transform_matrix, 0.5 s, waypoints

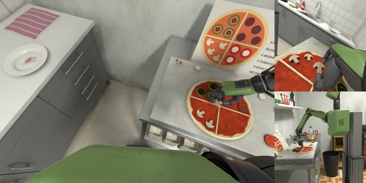R 364 -322 1002, -12 16 -98, 16 98 14, 18, tips 17 24 107, 17 69 108, 6 45 65, -10 42 58. Camera 114 4 1531, 47 3 -88, 7 -100 0
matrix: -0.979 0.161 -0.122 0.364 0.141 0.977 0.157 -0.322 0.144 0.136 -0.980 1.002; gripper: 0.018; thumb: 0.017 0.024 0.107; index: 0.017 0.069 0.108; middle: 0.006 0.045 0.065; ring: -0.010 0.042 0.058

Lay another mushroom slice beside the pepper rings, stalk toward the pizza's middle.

matrix: -0.999 0.007 -0.048 0.357 0.004 0.998 0.064 -0.312 0.048 0.064 -0.997 0.975; gripper: 0.003; thumb: 0.017 0.025 0.105; index: 0.018 0.064 0.106
